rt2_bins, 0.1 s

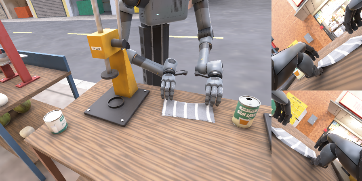R 494 -183 32, 55 -35 -76, 63 -42 65, 38, tips 17 20 123, 26 75 124, 6 75 124, -15 75 121. L 605 -43 32, 49 -41 -77, -60 48 -64, 39, tips 17 -20 123, 26 -75 125, 6 -75 125, -15 -75 121. Camera 1048 -492 502, -81 20 -55, 30 95 -10

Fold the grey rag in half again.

0 125 130 133 130 131 128 130 128 128 128 128 128 128 128 128 128 128 128 128 124 131 135 130 131 128 133 128 128 128 128 128 128 128 128 128 128 128 128
